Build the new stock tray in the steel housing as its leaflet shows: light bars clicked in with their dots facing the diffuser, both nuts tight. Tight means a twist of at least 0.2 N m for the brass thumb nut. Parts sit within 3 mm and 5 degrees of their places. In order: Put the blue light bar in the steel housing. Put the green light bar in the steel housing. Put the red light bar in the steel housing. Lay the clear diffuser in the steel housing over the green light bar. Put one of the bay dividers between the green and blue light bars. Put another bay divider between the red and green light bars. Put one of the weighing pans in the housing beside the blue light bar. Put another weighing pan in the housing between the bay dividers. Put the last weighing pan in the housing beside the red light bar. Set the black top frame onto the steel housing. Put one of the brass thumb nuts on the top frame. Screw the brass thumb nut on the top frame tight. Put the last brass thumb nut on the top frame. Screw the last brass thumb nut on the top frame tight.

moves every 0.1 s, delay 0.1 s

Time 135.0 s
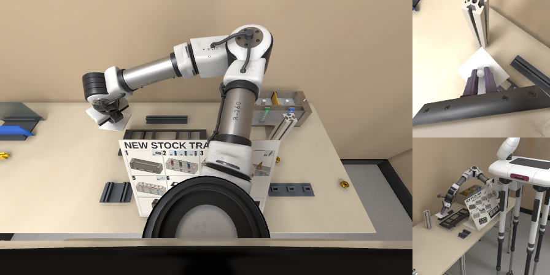C557 R415615349461587530563501578015e523546334 E500557

R523493549500497500500
R513496551
R507498548501498500500
R503499539
R501499529500499500500
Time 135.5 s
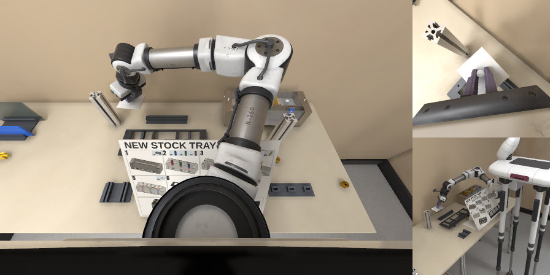C557 R424612373460587528559501581015e533549332 E500557

R500500515
hold
R500500500
hold
hold
B499498500
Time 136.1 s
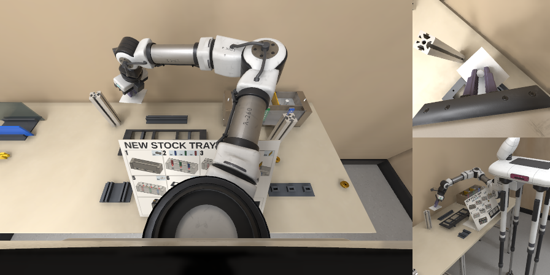C557 R424612378460587528559501581015e532552333 E500557

B498494500
B497488500
B497483500
R501499500 B495478500
B494475500
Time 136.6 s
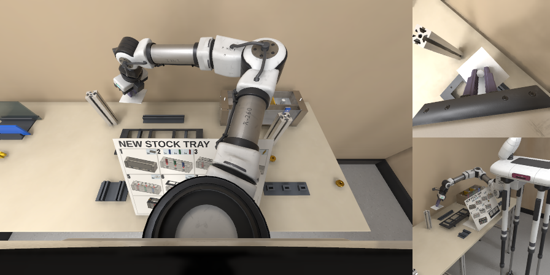C557 R424612378460587528559501581015e531551333 E500557

B493471500
B492467500
B491463500
B491460500
B490458500
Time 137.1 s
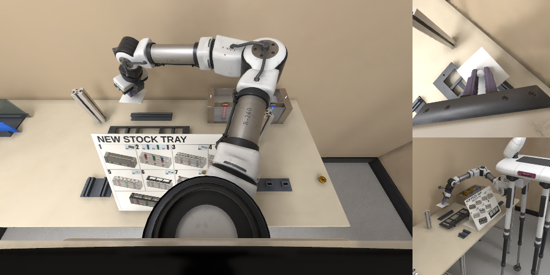C557 R424612378460587528559501581015e530551334 E500557

B490457500
B489455500
B489454500
B489454500
B489454500
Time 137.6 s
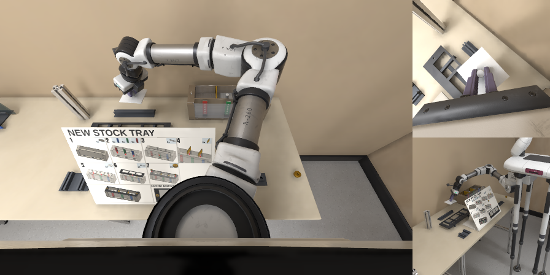C557 R424612378460587528559501581015e529551334 E500557

B489455500
B490456500
B490458500
B491460500
B491463500
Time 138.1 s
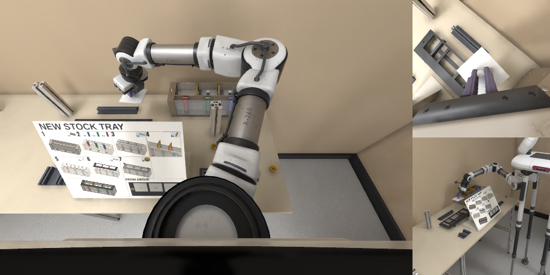C557 R424612378460587528559501581015e530551334 E500557

B492466500
B492469500
B494473500
B495478500
B496483500
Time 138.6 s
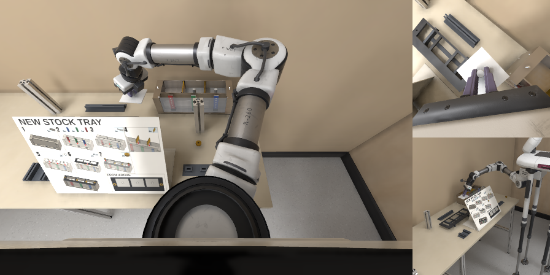C557 R424612379460587528559501581015e530551333 E500557

B497487500
B498492500
hold
hold
hold
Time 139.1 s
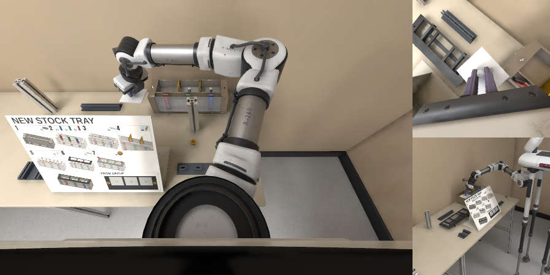C557 R424612378460587528559501581015e531551333 E500557

hold
hold
R511499511500499500500
R522499522500498500500
R532499532500498500500
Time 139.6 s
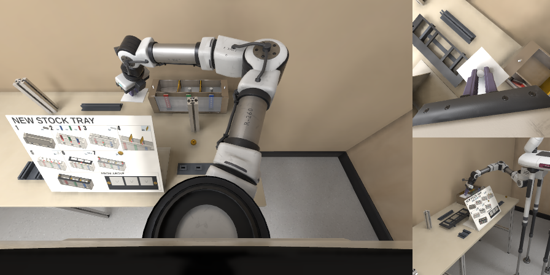C557 R427612381460587528558501581015e533552333 E500557

R536500535500497500500
R538500537501497500500
R538500536501497500500
R537503535501497500500
R533506532
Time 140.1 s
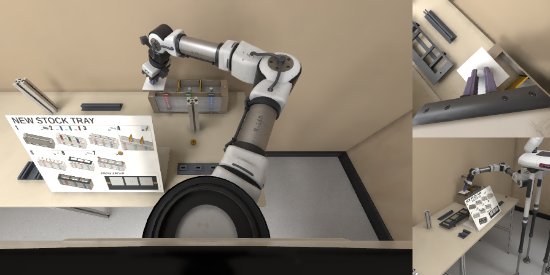C557 R445612399458587526554501584015e541558330 E500557

R523514523500499500500
R513519512500499500500
R505517504
R502510501
R500506500
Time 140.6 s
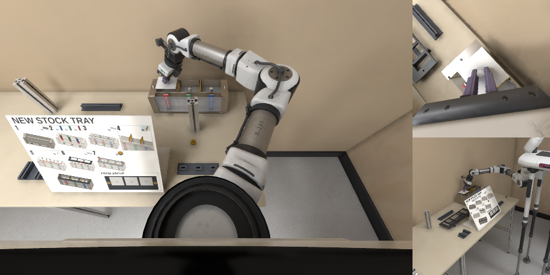C557 R453619407458587525552501586015e543564330 E500557

R499505500
hold
hold
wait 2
R500500499
R500500499500500501500
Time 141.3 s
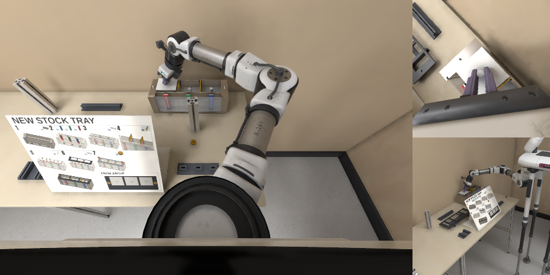C557 R453621407458587525552501585015e543565330 E500557

R500502499
R500504500
R500505500
R500505500
R500505499
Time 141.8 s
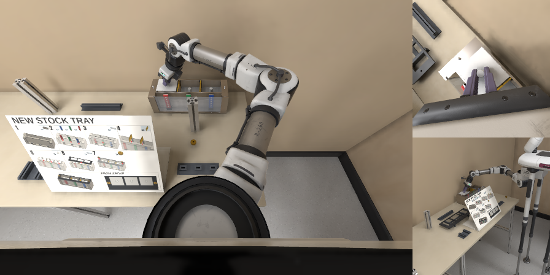C557 R453622407457587525552501585015e543566330 E500557

R500505499
R500503500
hold
hold
hold
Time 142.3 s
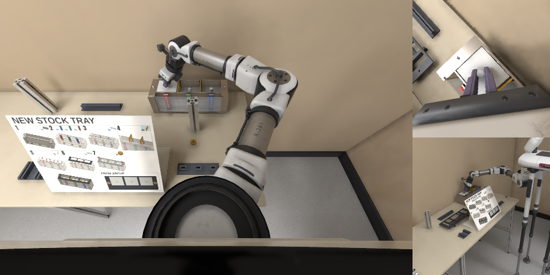C557 R453624407457587525552501585015e543567330 E500557

R500508500
R500515499
R500519499
R500517500
R500514501
R500511500
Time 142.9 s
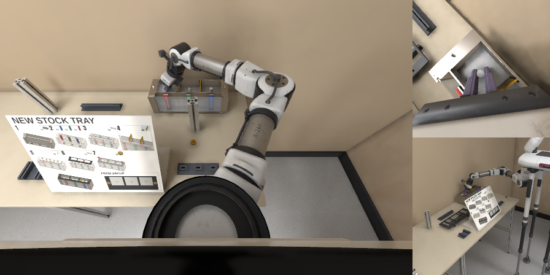C557 R453630407457587525552501585015e543570330 E500557

R500506500
hold
hold
R500500500500500500515
hold
hold
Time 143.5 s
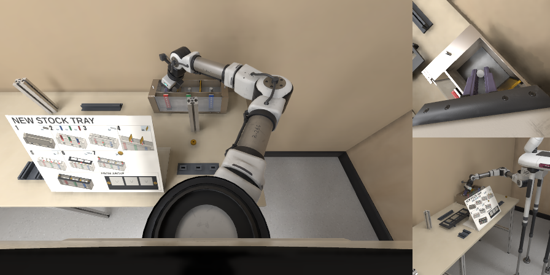C557 R453633407457587525552501585015e543572330 E500557

hold
hold
hold
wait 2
R507486496
R513471491500500500504
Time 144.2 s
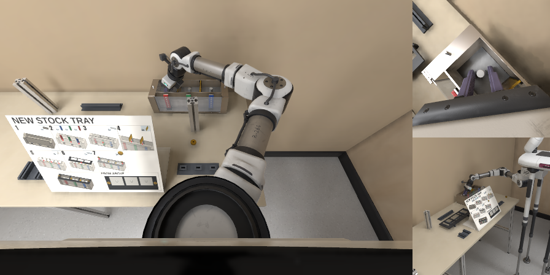C557 R453633407457587525552501585030e543572330 E500557

R513460486500499500500
R504462481499498499506
R482472477499495498500
R461484472499492498510
R449495469499491498500
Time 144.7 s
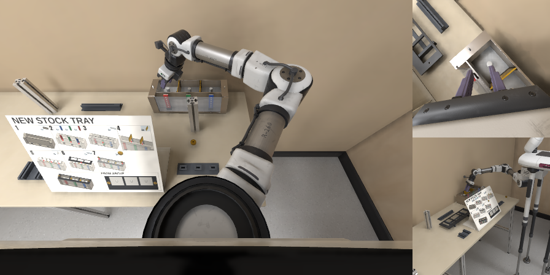C557 R452616398457588523548500588040e548562327 E500557

R448500468499491498504
R448504468500490498500
R448506468500490498504
R448510468500491499500
R449512468499491499504
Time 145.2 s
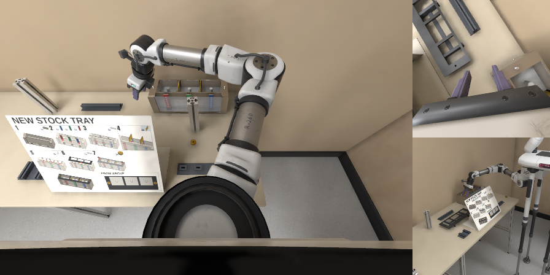C557 R426617381458589515533500595048e534559334 E500557

R450515469499491499500
R450516470500491499504
R449517470500491499500
R450516470500490500505
R451516470499490500500
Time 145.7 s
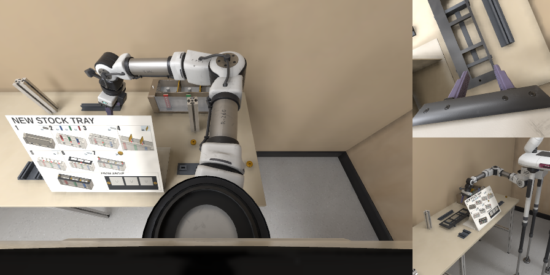C557 R400625366458590507517500599060e514562340 E500557

R451516470499491500503
R452518471500492500500
R457520475500493500500
R468520483500495500500
R480518491
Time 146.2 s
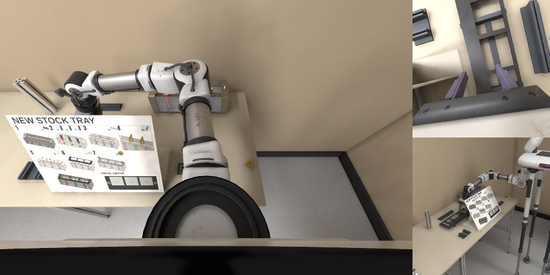C557 R376635352457591500502501600064e492568341 E500557

R490510497
hold
R500500500
hold
R499502500500499500500
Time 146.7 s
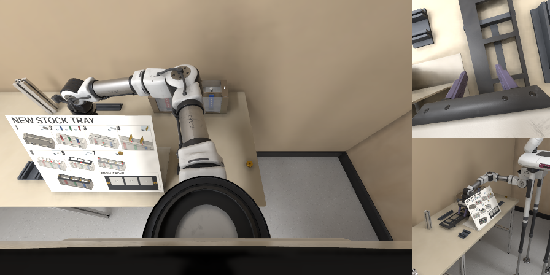C557 R373638350457590500501501600064e486571340 E500557

R495509500
R492516499
R491520499
R491518499
R492515500
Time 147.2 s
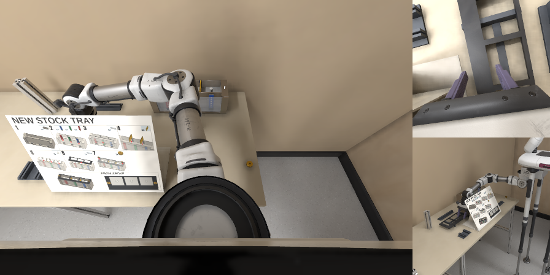C557 R370645350457591499500501600064e483574340 E500557

R494511500
hold
hold
hold
R500501500500500500460
R500501500500500500460
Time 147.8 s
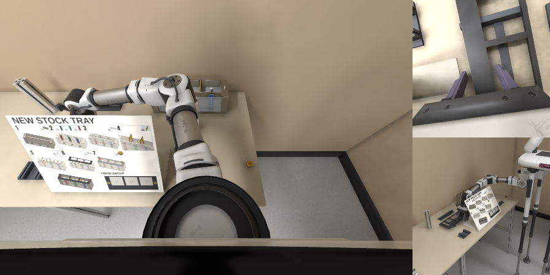C557 R368648350457590499500501600064e480577339 E500557

R500501500500500500460
hold
R500500500500500500460
R500500500500500500460
hold
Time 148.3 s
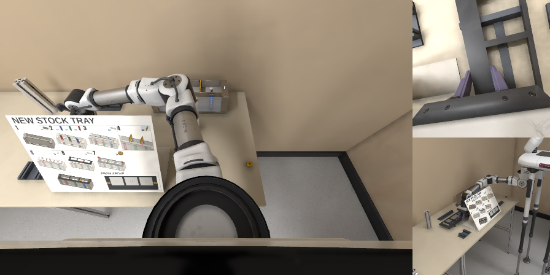C557 R368649350457590499500501600041e480577339 E500557

hold
R500494500
R500485500
R500477501
R501476501
R500482500
hold
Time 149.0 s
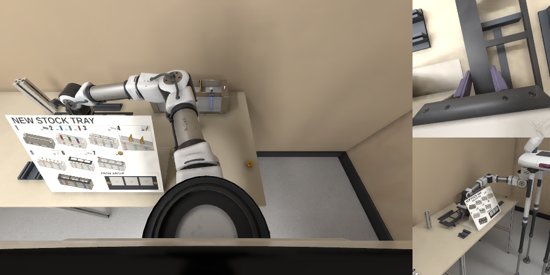C557 R368643350458591499501501600041e481574339 E500557

hold
hold
hold
R511487507
R521474515
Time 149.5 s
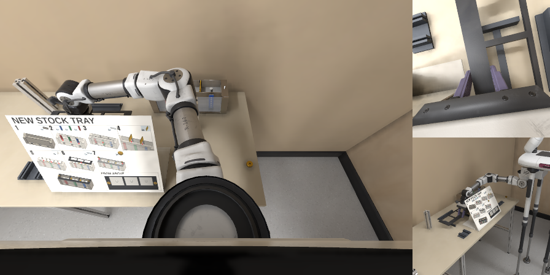C557 R368640350457591499500501600041e481573339 E500557

R530463522
R533461523
R537462525
R540465524
R543469524
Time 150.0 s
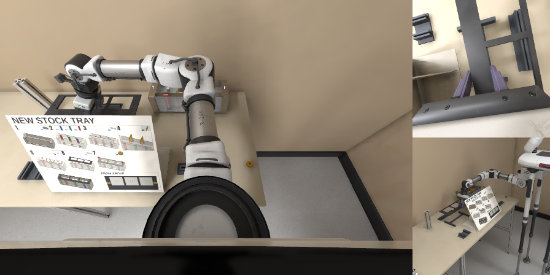C557 R382624360457590499500501600041e495565341 E500557

R546473523
R549478522
R551481521
R553487519
R554491518501501500500
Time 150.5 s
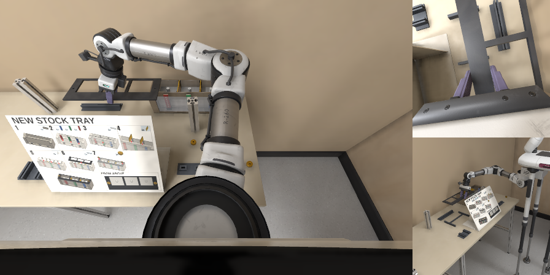C557 R408611372457590499500501600041e515560339 E500557

R555496516
R556499515
R557502514
R557503515
R557503514
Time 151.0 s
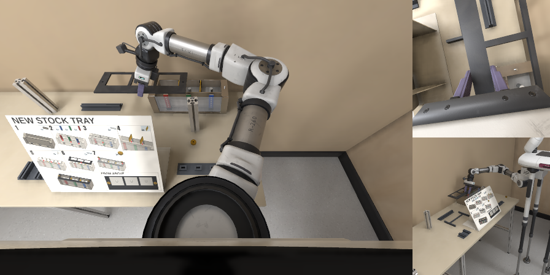C557 R437610380457590500501500600041e536562333 E500557

R556503513
R556503513
R556503514
R556503514
R552506512
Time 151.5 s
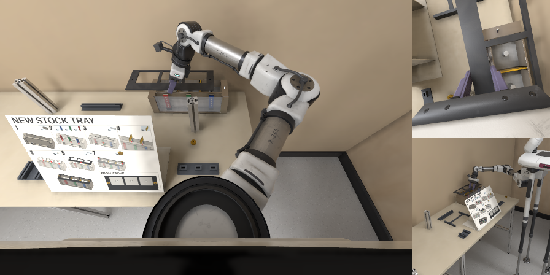C557 R466613387457590500501500600041e553566324 E500557

R539513509
R524520506
R510519503
R504512501
R500506500
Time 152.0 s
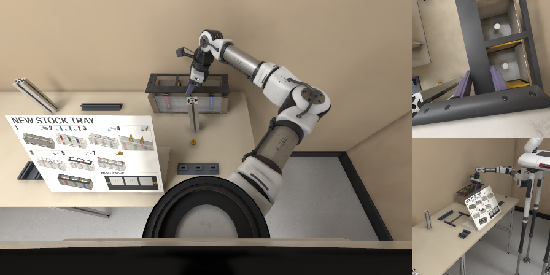C557 R480620391457590500501501600041e560571319 E500557

R500503500
hold
hold
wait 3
R500500500
R500500500501501501500
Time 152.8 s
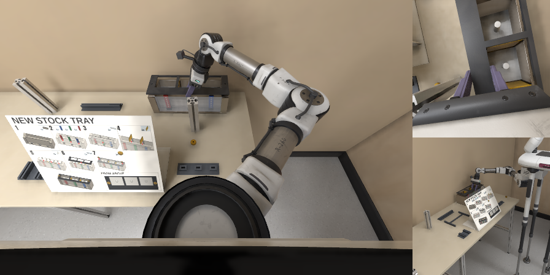C557 R480622391457590500501501600041e560572319 E500557

R500502500
R500503500
R500504500
R500504500
R501504500
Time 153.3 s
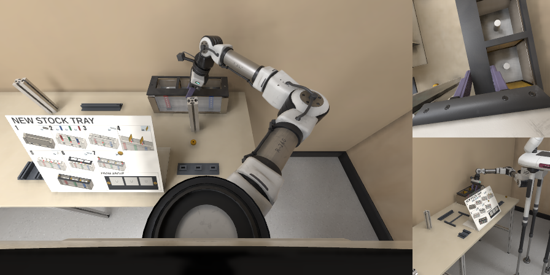C557 R480624391457590501502500600041e560573318 E500557

R501504500
R501504500
R500504499
R500503499
hold
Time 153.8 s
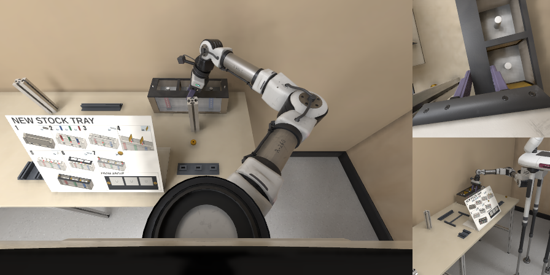C557 R480627391457590501502500600041e560574318 E500557

R500501500
hold
hold
R500499500
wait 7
R500500500500500500515
R500500500500500500513
hold
hold
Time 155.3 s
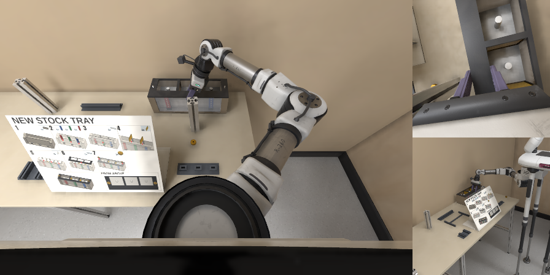C557 R480627391457590500502501600041e560574319 E500557

hold
hold
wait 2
R506487500
R512473499
R515459496502497498500
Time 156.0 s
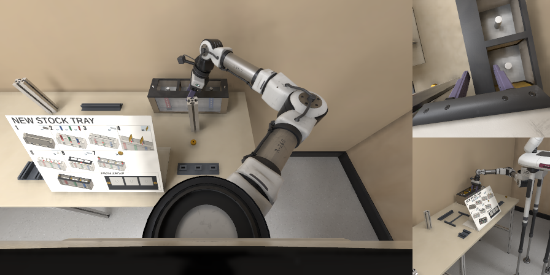C557 R481625391457590500502500600054e561573318 E500557

R513454490503494497500
R509452480504490495500
R506455470505487494503
R504463460505485494500
R503472453505484493500
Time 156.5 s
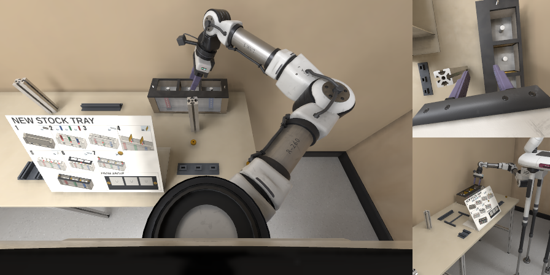C557 R487603383463593501489494599054e565561313 E500557

R502482448504485493500
R500489445504485494495
R499497443503486494500
R499502443503486494494
R498509445503485494500
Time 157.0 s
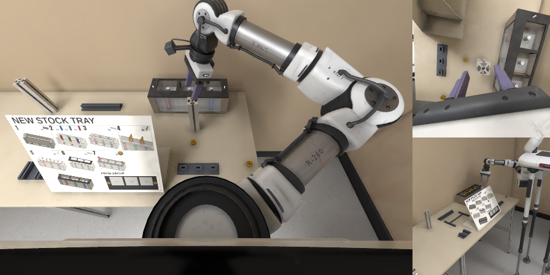C557 R487594357473596501463489592052e573553302 E500557

R498516448502483493500
R498524456502482493500
R499532468502482493500
R499540483501482493500
R499546496501482493503
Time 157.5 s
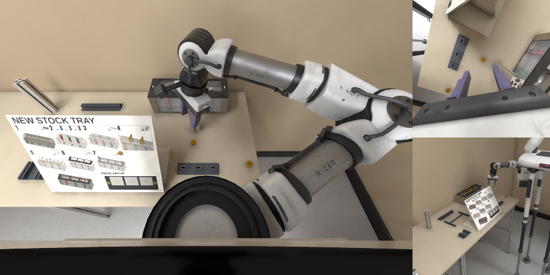C557 R486603334485599500437490577051e577554296 E500557

R499550509501483493500
R500551518501485494500
R500548521501488495500
R500545518501490496495
R500536512500493497500
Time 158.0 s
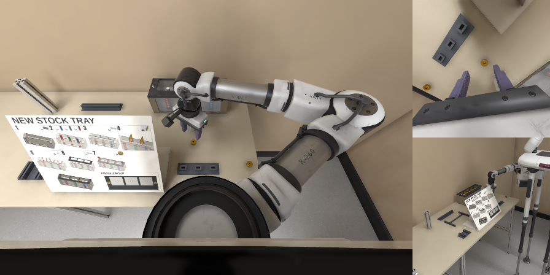C557 R486628338497600499417498556054e572563305 E500557

R500527507
R501514503501499499505
hold
R500500500
hold
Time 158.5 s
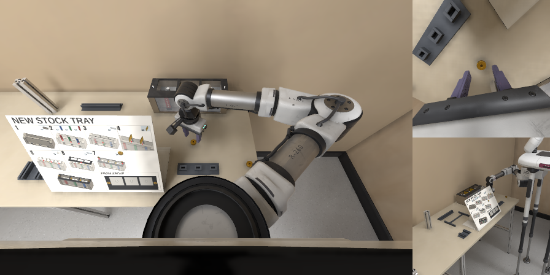C557 R486639342500600499414500550049e570567308 E500557

hold
hold
hold
R500509500
R500519500
R500522500
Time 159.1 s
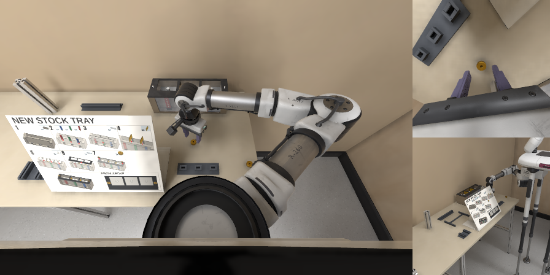C557 R486642342500600500414500550049e570568309 E500557

R500519500
R500515500
R500512500
R500507500
hold
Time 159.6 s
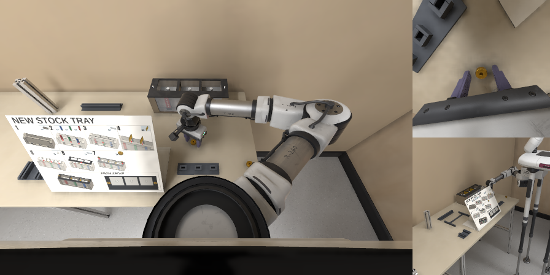C557 R486650342500600499414500550049e569573309 E500557

hold
R500500500500500500460
R500500500499500500460
R500500500499500500460
R500500500500500500500
R500500500500500500465
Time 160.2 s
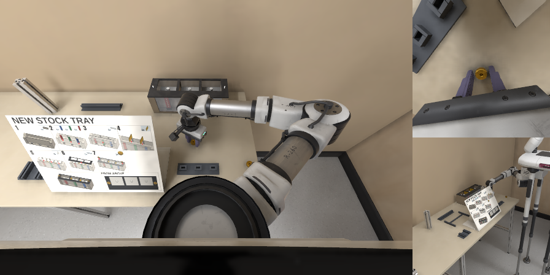C557 R486650342500600499414501550027e569573310 E500557

hold
R500498501
R500491500
R500484500
R500482499
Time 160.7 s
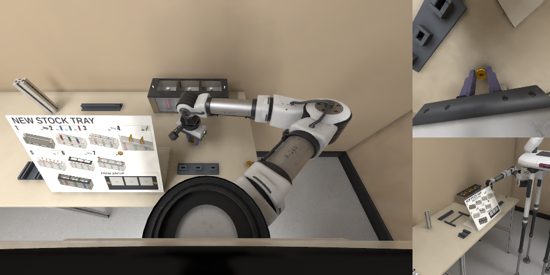C557 R486649342500600499414500550024e569572310 E500557

R500484500
R500490500
R500496500
hold
hold
R500483497
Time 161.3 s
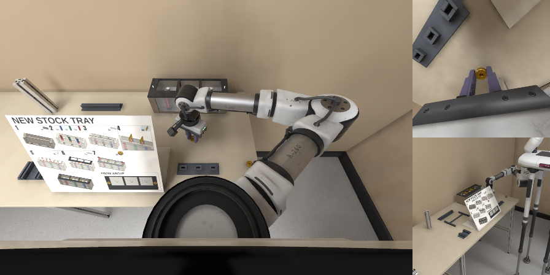C557 R486643342500600499414500550024e569569309 E500557

R500464494
R500450491
R500446490
R498443492500500500500e501475493
R495443497
